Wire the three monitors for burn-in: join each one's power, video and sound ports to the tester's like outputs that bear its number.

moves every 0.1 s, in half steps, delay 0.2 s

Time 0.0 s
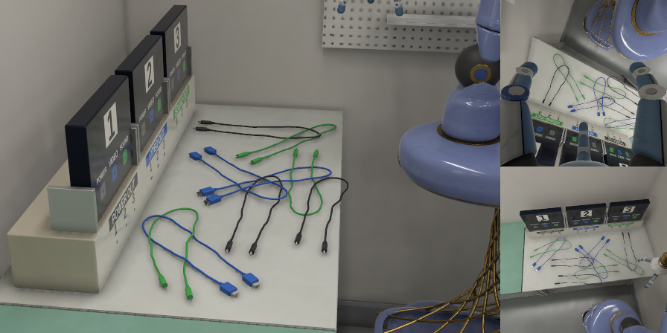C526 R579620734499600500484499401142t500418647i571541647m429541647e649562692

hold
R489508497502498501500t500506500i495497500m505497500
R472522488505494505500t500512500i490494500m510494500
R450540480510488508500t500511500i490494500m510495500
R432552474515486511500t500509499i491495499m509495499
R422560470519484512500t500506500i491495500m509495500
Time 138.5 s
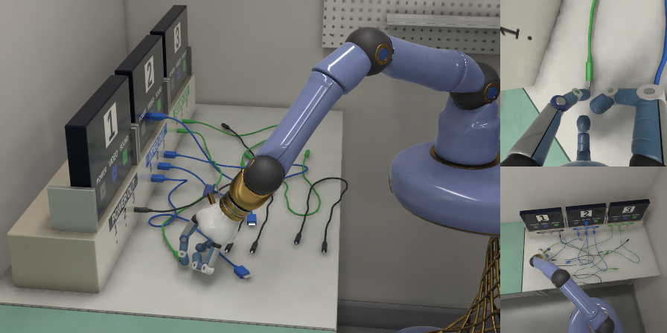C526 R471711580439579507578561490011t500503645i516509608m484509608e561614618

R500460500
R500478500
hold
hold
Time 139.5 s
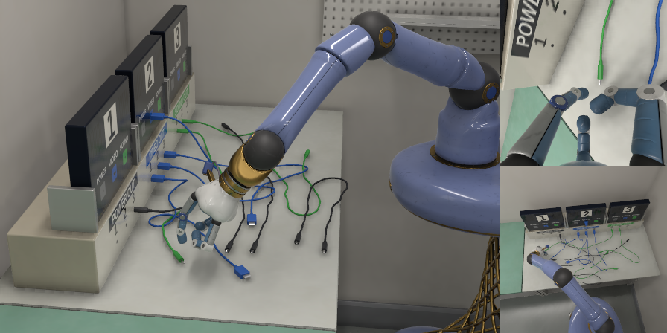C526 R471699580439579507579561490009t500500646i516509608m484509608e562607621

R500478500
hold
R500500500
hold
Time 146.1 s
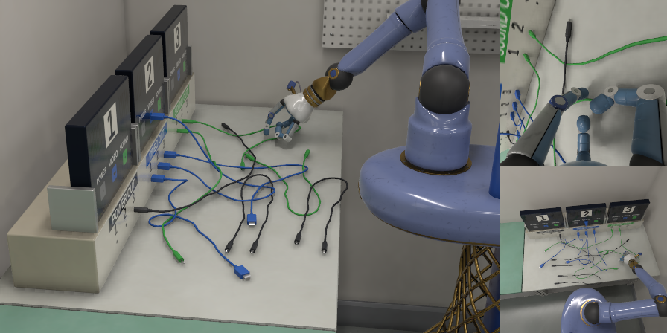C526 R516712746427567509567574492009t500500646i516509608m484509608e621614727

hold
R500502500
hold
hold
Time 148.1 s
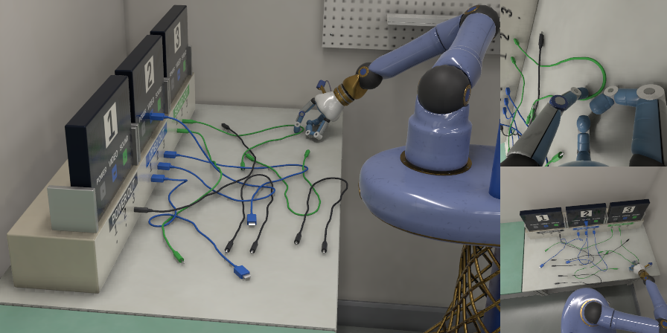C526 R539714759427567509567574492009t500500647i516509608m484509608e647628723

R536500520
R536500520
R536500520t500502499
R536500520
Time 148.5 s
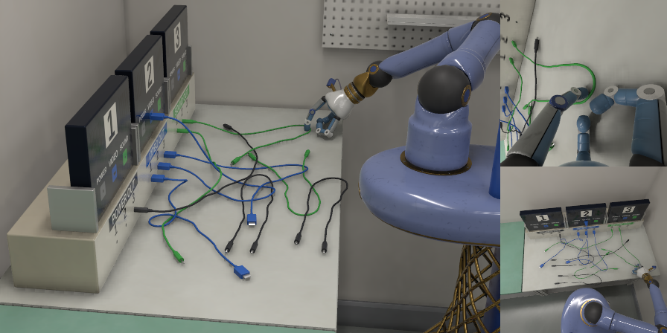C526 R547714763427567509567574492009t500500647i516509608m484509608e653632720

R536500522e525522485
R536500522e525528485
R536500520e521522486
R538500519
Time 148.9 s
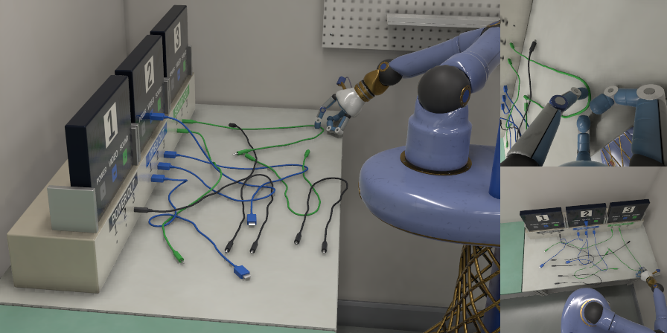C526 R555714768427567509567574492009t500499647i516509608m484509608e660638717

R535500518
R528500514t500507496
R518500508t500510494
Rt500511494
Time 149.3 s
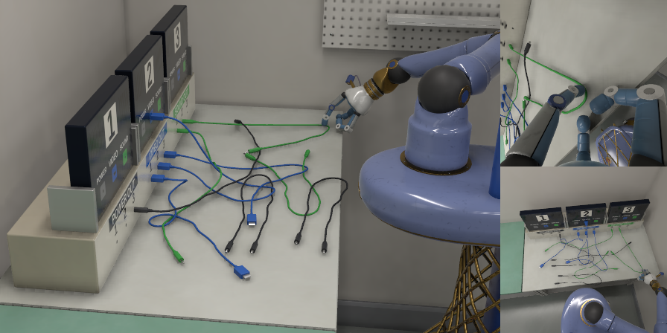C526 R561714771426567509567574492013t500494650i516509608m484509608e663641715

Rt500511494
hold
Rt500511494
Rt500511493
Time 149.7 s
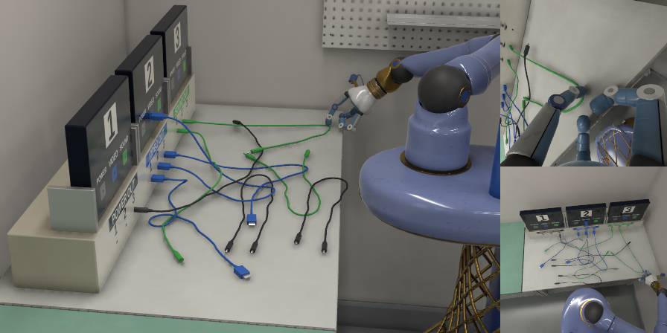C526 R563714771426567509567574492011t500497648i516509608m484509608e664641714

Rt500512493
R502502501
R502500501t500512493
R502490501t500513492
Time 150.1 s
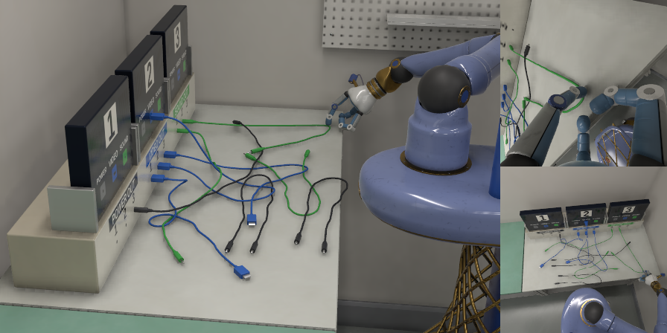C526 R563714772426567509567574492011t500498648i516509608m484509608e664641714

R500474500t500503498
R498458499t500495503
R498446499t500492505
R498446499t500493504e502472493
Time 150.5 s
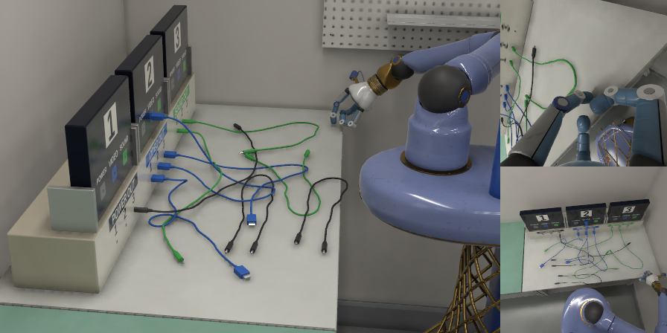C526 R563709772427567509567574492013t500507642i516509608m484509608e664637713

R500456498
R500472500
hold
hold
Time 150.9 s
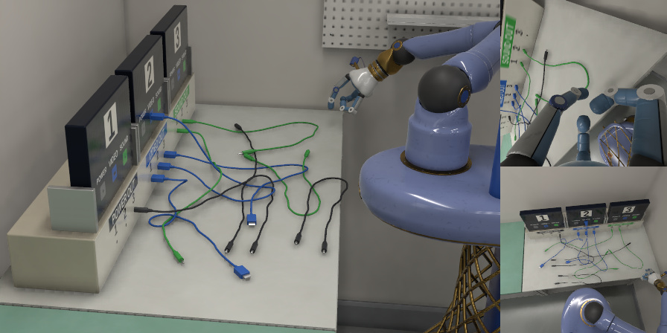C526 R563700772427568509567574492009t500500646i516509608m484509608e664632712

hold
hold
hold
hold
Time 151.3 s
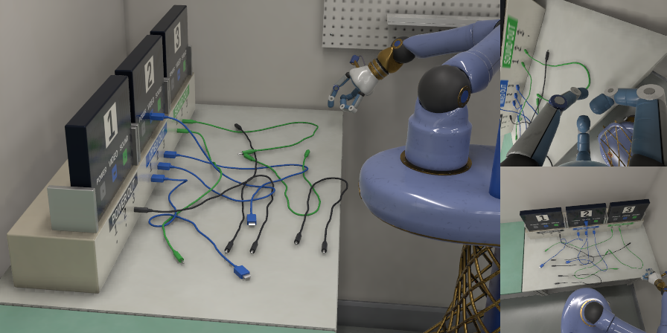C526 R563700772427567509567574492009t500500646i516509608m484509608e664632712

hold
hold
hold
hold
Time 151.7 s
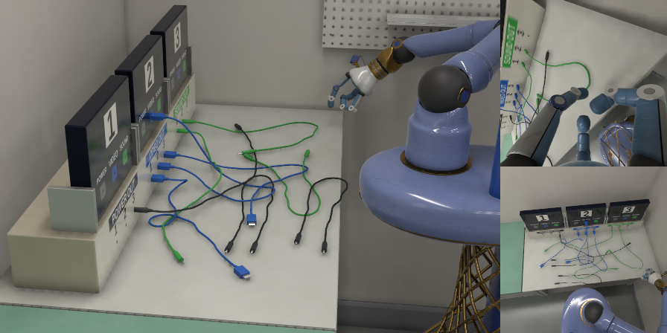C526 R563700772427567509567574492009t500500646i516509608m484509608e664632712

R500490500
R500482502
R500474500
R502470500
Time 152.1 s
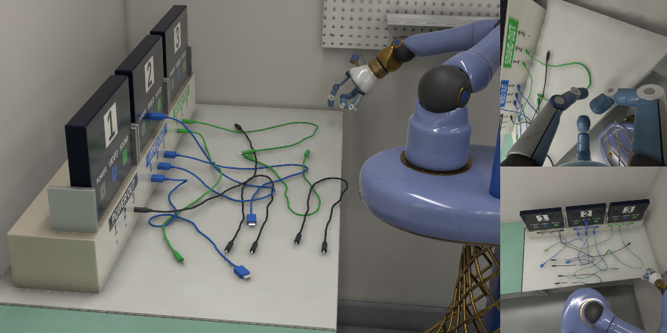C526 R563698772427567509567574492009t500500646i516509608m484509608e664631712

R501480498
hold
hold
Rt500499501i500500501m500500501
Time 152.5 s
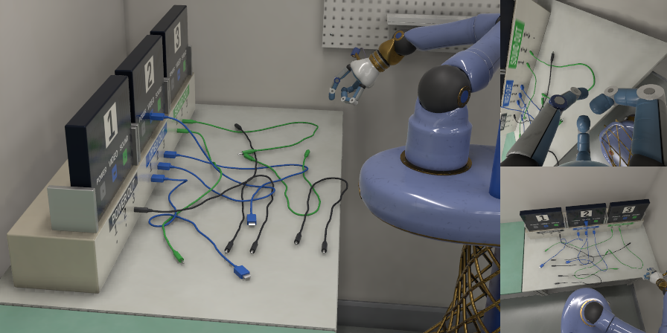C526 R563694771427567509567574492009t500500646i516509608m484509608e665628711

Rt500488505i503502511m497502511
Rt500462509i518510531m483510531
Rt500436504i540523537m460523537
Rt500440497i548528525m452528525
Rt500456491i534520508m466520508
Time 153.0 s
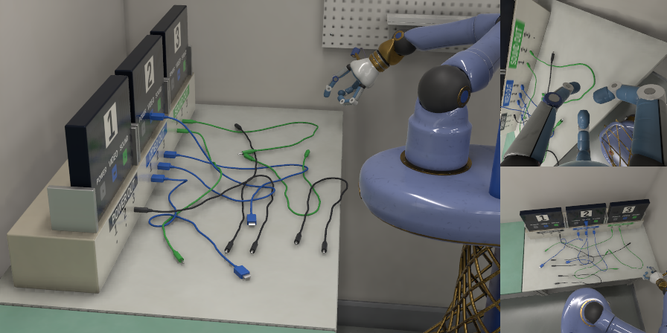C526 R563694771427567509567574492060t500462655i533519639m467519639e665628711

Rt500478493i519511499m481511499
hold
hold
R484498496497506497500t500504500i498499500m502499500
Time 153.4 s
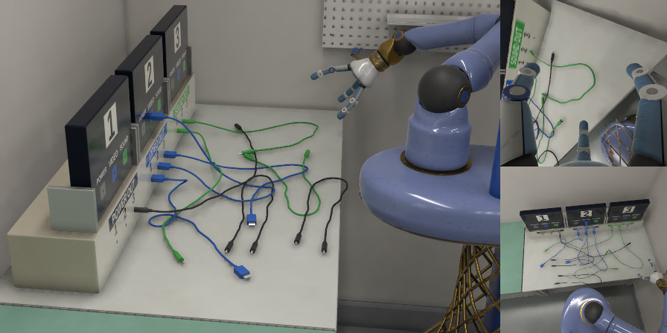C526 R563694771427567509567574492142t500420647i569540647m431540647e665628711

R465498492494514493500t500510500i492495500m508495500
R447502486491522488500t500512500i490494500m510494500e443426518
R436502481488528486500t500510499i491495499m509495499e416404519
R428502477488532486500t500507499i491495499m509495499
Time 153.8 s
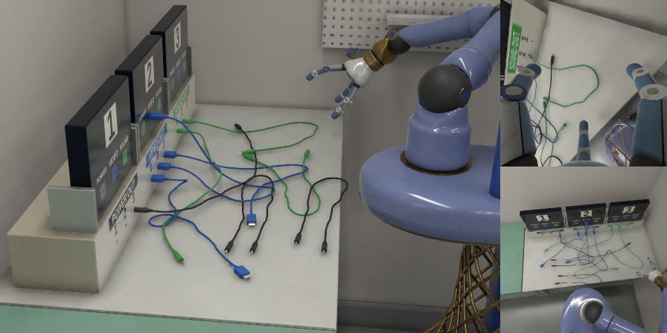C526 R558694770430570512569571485134t500426647i565537647m435538647e661623712

R428504475490534484500t500505500i490495500m509495500
R428502477492534485500t500505500i489494500m510494500e338386487
R429500479493536487500t500506500i489494500m510494500e328402473
R427500481495536487500t500507500i490494500m510494500e327422459
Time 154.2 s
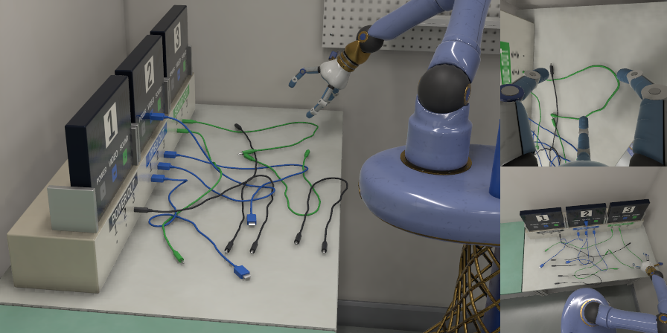C526 R544695766441578520569562463109t500435647i553531647m446531647e639601715

R427500479495536487500t500508500i490494499m510494500e325440444
R426500477497538488500t500508500i490494495m510494496
R426500477500538490500t500509500i490494491m510494492
R426500477500538492500t500509500i489494487m510494488
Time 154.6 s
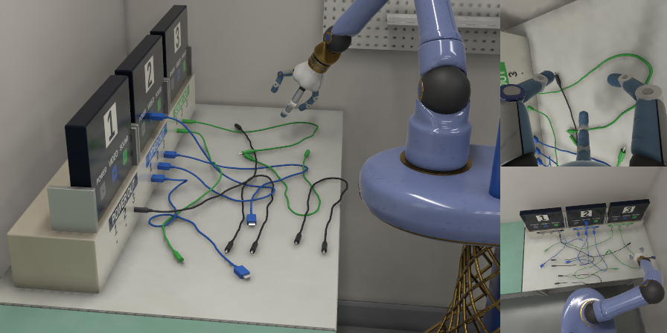C526 R527696761456584531560554440080t500446646i538522645m461523646e595583704

R428504477500538492500t500510498i489494491m511494490
R426508475502538491500t500511492i490494495m510494493
R426514475504538491500t500512489i491494499m510494498
R434522483506536492500t500512489i495497499m505497499
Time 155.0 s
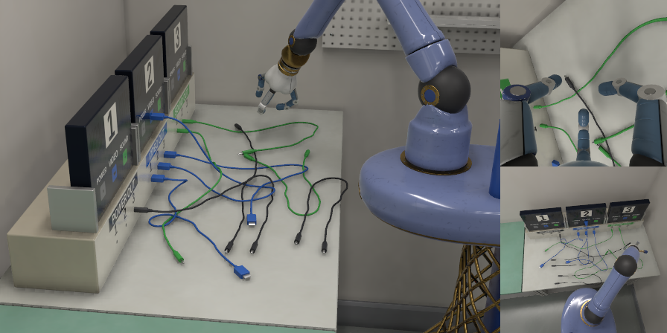C526 R514696758468586540545551427054t500456645i526515633m473516634e572582691

R442528490507532496500t500510494i495497500m505497500
R456530498507522496500t500508497m504498500e396620398
R472530503505512497500t500506499e431602437
R488522503t500505500e467558473
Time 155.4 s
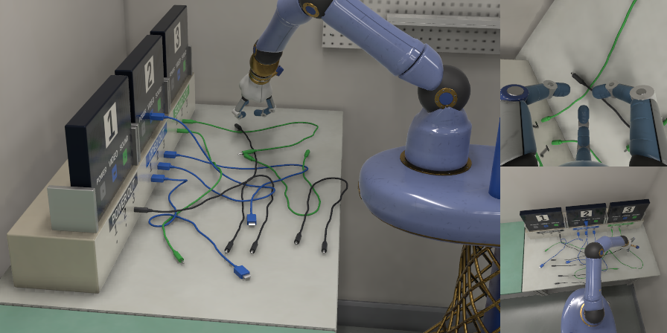C526 R501701755482585549527552419033t500471633i519511633m480511633e541598665

R499510502502502500500t500505500
Rt500503499i498499499m502499499
Rt500504498i495497497m505497497
R501504504t500500499i499500499m501499499
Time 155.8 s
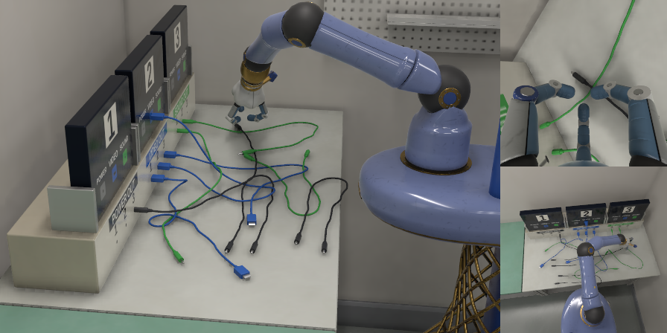C526 R498704756484585551524553419025t500478633i517510633m483510633e532612656

R498512515t500501501i502501501m498501501e492520510
R491522529500498500500t500500501e486538520
R487532538m498501501e487544532
R487538540500498500500e492540541
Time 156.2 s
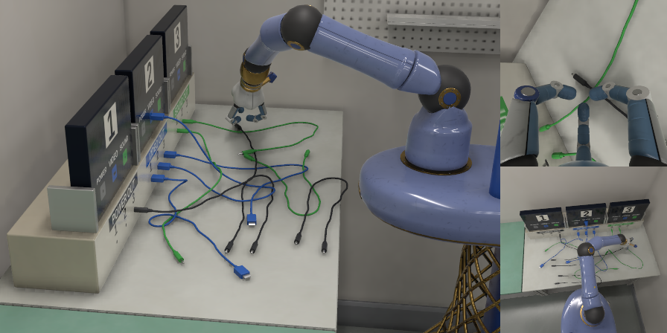C526 R497706759484585551525553419023t500480632i517510632m483510632e530616658

R491538531e494534534
R494536518e496528524
R496528509
R500520506
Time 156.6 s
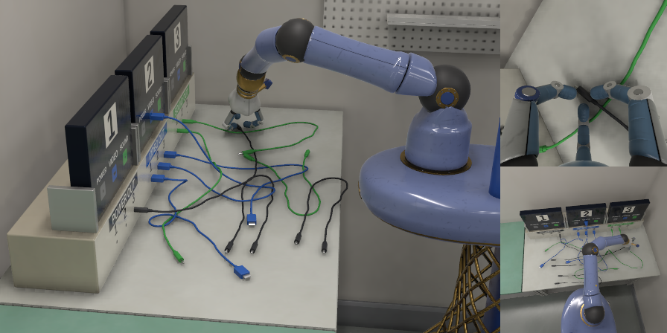C526 R495714766484585551526553419024t500480633i517510633m483510633e529624665

R501514504
Rm500502501
Ri501503501m500503501
Ri501503502
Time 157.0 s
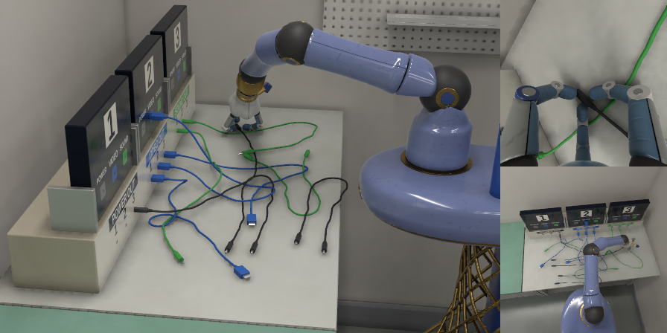C526 R495716766484585550526553419022t500480632i517508631m483508632e529625666

Rt500503500i498501501m502502501
Rt500505500i497500501m504500501
Rt500505500i496499501
Rt500504500m504500501
R499512502t500499500i496499501m505500501
Ri496499500m500502500
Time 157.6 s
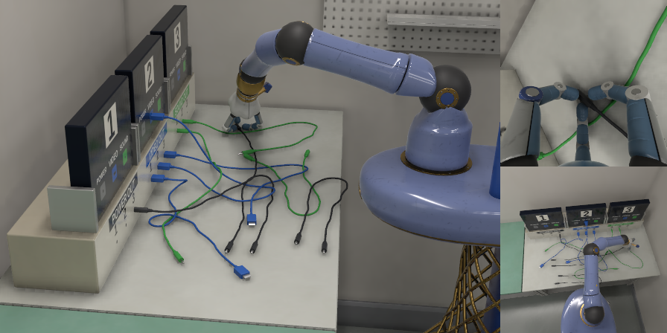C526 R495716766484585550526553419017t500484632i515507632m484507632e529625666

Rt500503498i495499497m505499497
hold
hold
R500504502t500503500
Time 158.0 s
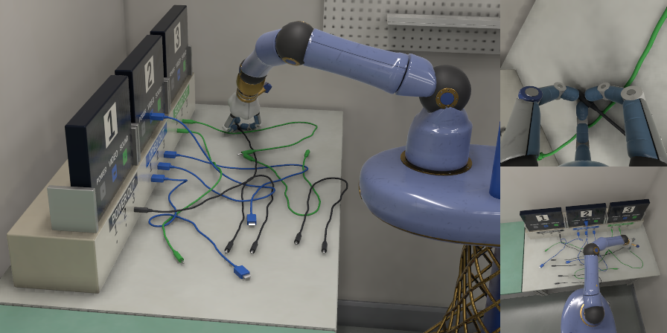C526 R495716766484585550526553419013t500484632i511504631m486505631e529625666

R500498500
R500488500m505500498
R502476500t500502500i496499498m506499498
R500468500t500502499i494498497m507498497
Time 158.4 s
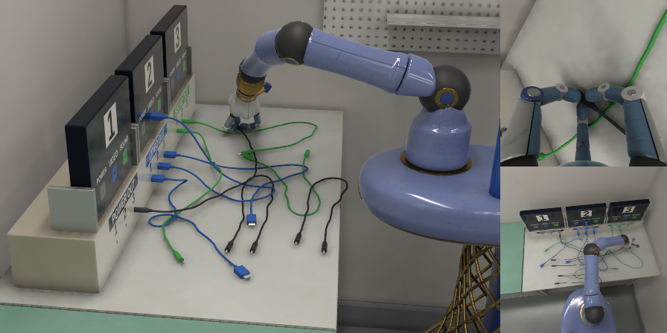C526 R495716766484585550526553419011t500487630i511505631m487506631e529625666

R500468500t500503498m507497496
R500478500i492497496m508497496
Rt500503499i491497495m508496495
Ri491497494m509496494
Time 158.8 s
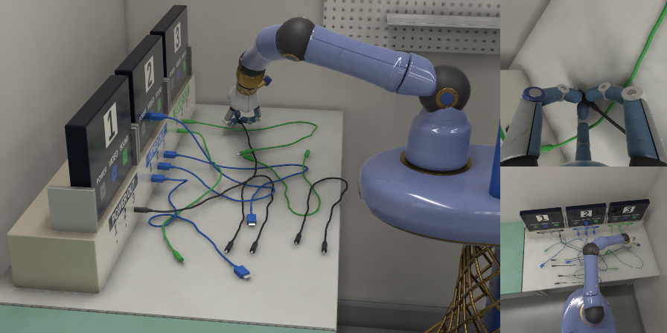C526 R495709766484585551526553419009t500489630i512505632m488506632e530621665

Rt500503499i490497493m510496493
Ri490496492m511496492
Ri489496492m512495492
Rt500503499i488495491m513495491
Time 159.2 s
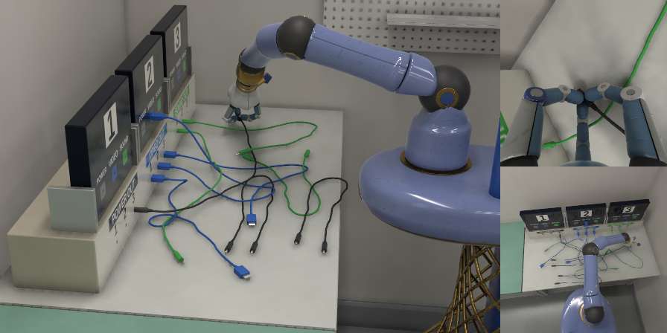C526 R495709766484585551526553419007t500491629i511504632m487505632e529621665

Ri487495490
Ri486495490m514494490
Rt500504499i486495489m514494489
Rt500504498i485495488m515494488
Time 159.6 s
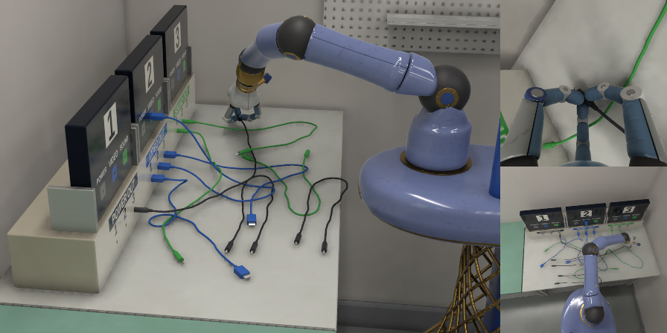C526 R495709766484585551526553419007t500491628i512504632m488505632e529621665

Ri484494487m516493487
Rt500505498
Ri483494486m517493486
Rt500502500
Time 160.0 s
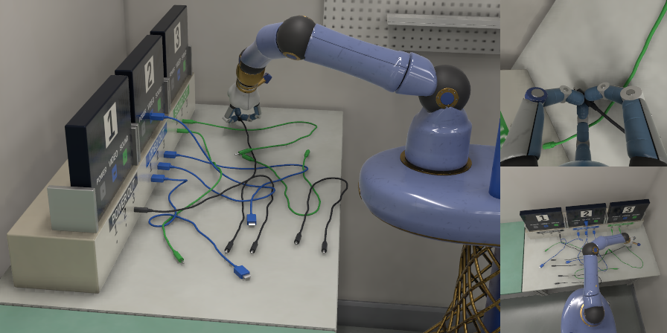C526 R495709766484585551526553419006t500492627i512504632m488505632e529621665

Rt500500502
Rt500499503i483495487m517494486
Rt500501501i486495489m514494489
R497496497
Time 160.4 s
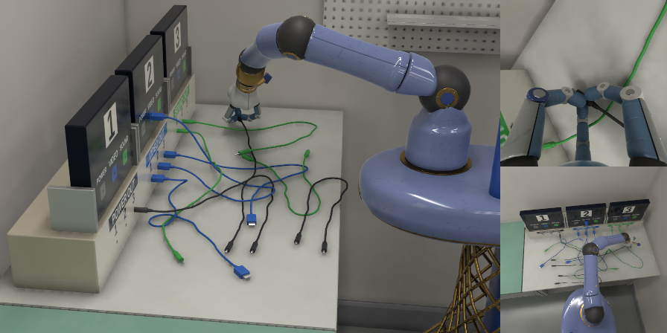C526 R495709766484585551526553419004t500495626i512503632m488505632e529621665

R490488486t500500501e497500480
R485480475502496500500i486496490e495500464
R482476469504486501500t500500502i487497490m513495490e501484469
R480472468505476503500
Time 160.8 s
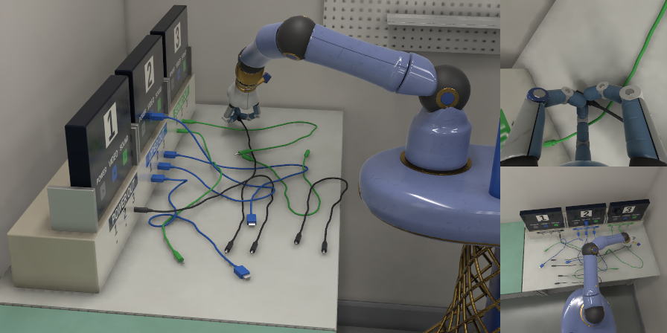C526 R494708765484585551526553419004t500495625i512502632m488505632e529621663

R480468468505468503500
R478464468507464504500
R476462471507464504500t500499502i487498491m512495490
R476460471507464504500
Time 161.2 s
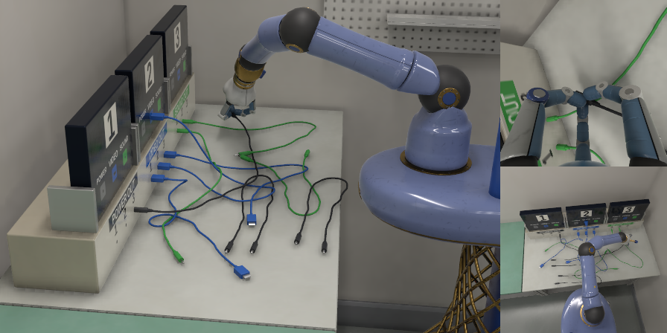C526 R490702758475582550537557426004t500495625i512502632m488505632e531613659

R476460471505462505500e540442519
R476460469506462507500e535452516
R476460471506462507500
R476460471504462507500
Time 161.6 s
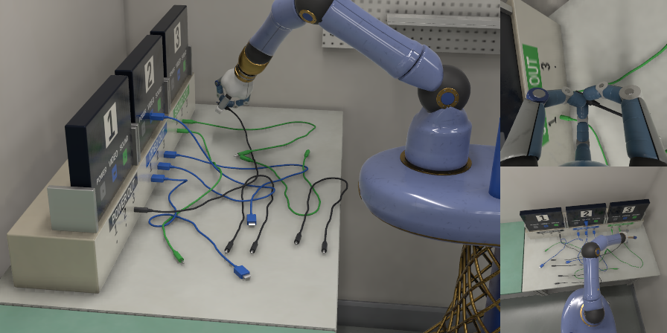C526 R483692751457578545555562444004t500495625i512502632m488505632e541597662

R475460473504462507500
R472460472504462507500
R470460470504462507500
R467464475502462508500
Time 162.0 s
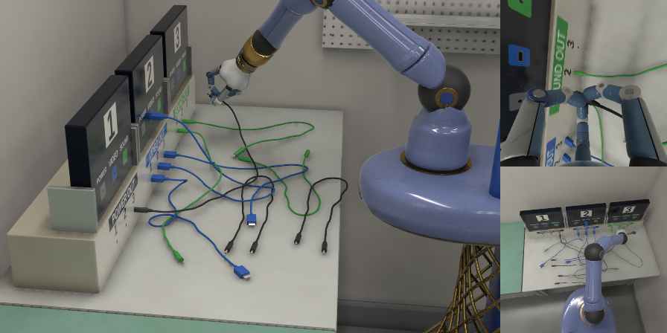C526 R478685745443574536563567461004t500495625i512502632m488505632e545592664

R462470481502462508500
R460476487502464508500
R460486496500470508500
R464494503500478506500
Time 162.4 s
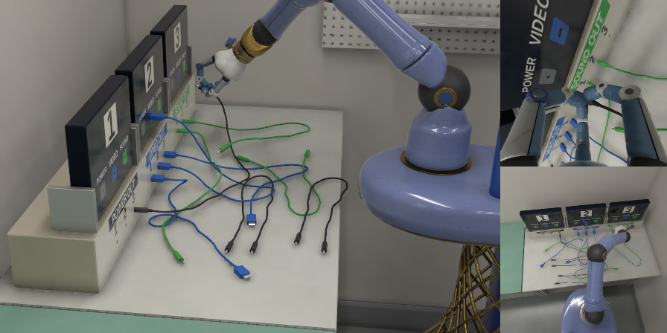C526 R471677739432570520568571481004t500495625i512501632m488505632e548590667

R466496504e485524514
R476498502e486518503
R485500499
R496500501500500502500
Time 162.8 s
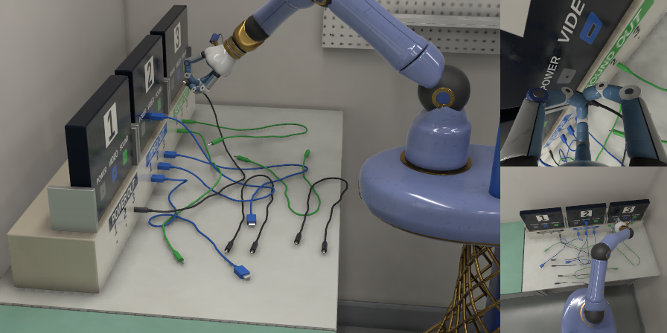C526 R462675739427568509567574492004t500495625i512502632m488505632e546594671

hold
hold
hold
hold
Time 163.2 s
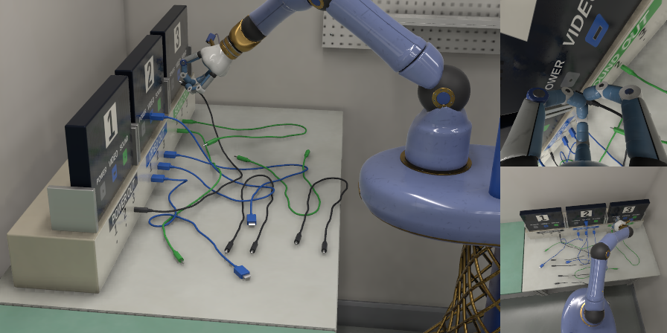C526 R461675739426567509567574492004t500495625i512502632m488505632e545595672

hold
hold
hold
hold
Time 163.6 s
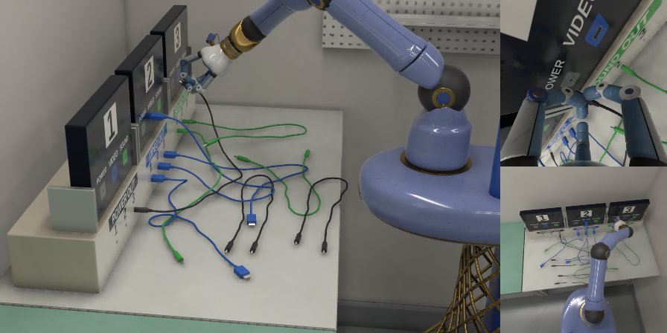C526 R461675739426567509567574492004t500495625i512502632m488505632e545595672

hold
hold
hold
hold
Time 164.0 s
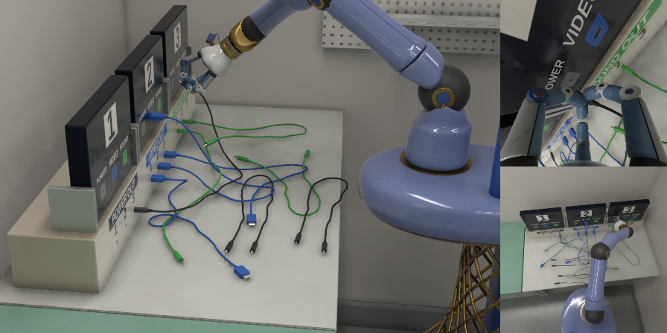C526 R461675739426567509567574492004t500495625i512502632m488504632e545595672

hold
R512500499
R528502497
R544506495
